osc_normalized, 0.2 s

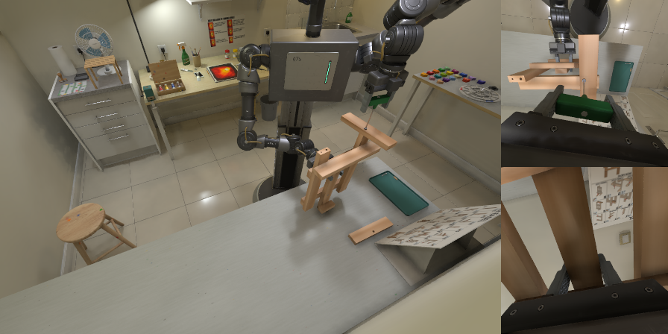R 480 115 251, 84 55 1, -55 84 0, 48. L 420 186 545, -1 1 -100, -34 94 1, 75. Base. Camera 1135 -186 975, -69 -6 -73, -7 100 -2

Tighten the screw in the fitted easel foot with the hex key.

[0.000, 0.000, 0.000, 0.000, 0.000, 0.000, 0.31, 0.003, 0.000, 0.037, -0.008, 0.007, 0.043, -0.18, 0.000, 0.000, 0.000]
